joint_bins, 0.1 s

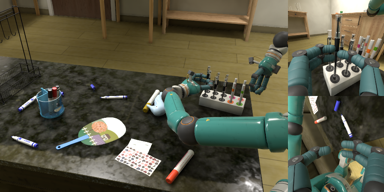R joints 99 71 -41 129 102 -62 162, 451 -19 644, -6 70 -71, 7 -71 -70, 21, tips 0 -19 129, 12 19 130, -12 19 130. L joints 99 46 -57 61 -16 56 168, 679 -28 589, 0 -100 -1, -100 0 0, 3, tips 0 11 129, 12 -9 130, -12 -9 130. Torso joints 105. Base. Camera -35 905 1277, 65 -51 -57, -62 -79 0

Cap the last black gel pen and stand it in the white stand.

128 128 128 128 128 128 128 42 128 128 128 128 128 128 128 128 128 127 127 128 127 128 129 127 0 128 128 128 128 128 128 128 128 128 128 128 128 128
